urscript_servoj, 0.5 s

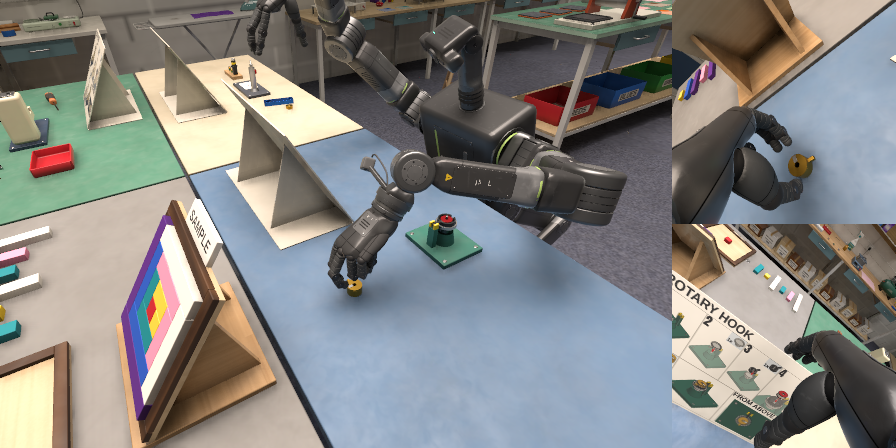R joints 153 19 -72 46 -99 110 -152, 578 -179 358, 0 0 -100, 100 0 0, 96, tips 15 -12 123, 21 106 124, 4 106 125, -13 107 122, -28 104 102. L joints 136 47 -104 85 85 -69 40, 671 271 48, 0 1 -100, -100 -1 0, 42, tips 15 -18 124, 24 -75 125, 6 -75 125, -10 -40 66, -21 -39 60. Torso joints 96. Base. Camera 963 714 568, -40 -69 -60, -86 52 -3
servoj([2.6697, 0.3243, -1.2596, 0.8110, -1.7263, 1.9142, -2.6608]) # right
rq_move(0) # right
set_thumb([0.015, -0.012, 0.123]) # right
set_index([0.021, 0.106, 0.124]) # right
set_middle([0.004, 0.106, 0.125]) # right
set_ring([-0.013, 0.107, 0.122]) # right
set_little([-0.028, 0.104, 0.102]) # right
servoj([2.3740, 0.8140, -1.8223, 1.4798, 1.4768, -1.1972, 0.7008]) # left
rq_move(143) # left
set_thumb([0.015, -0.018, 0.124]) # left
set_index([0.024, -0.075, 0.125]) # left
set_middle([0.006, -0.075, 0.125]) # left
set_ring([-0.010, -0.040, 0.066]) # left
set_little([-0.021, -0.039, 0.060]) # left
set_torso([0.096])
set_base([0.000, 0.000, 0.0000])

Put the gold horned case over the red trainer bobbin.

servoj([2.3455, 0.8249, -1.8281, 1.5035, 1.4486, -1.1707, 0.7242]) # left
set_ring([-0.010, -0.040, 0.065]) # left
set_base([0.000, 0.000, -0.0002])
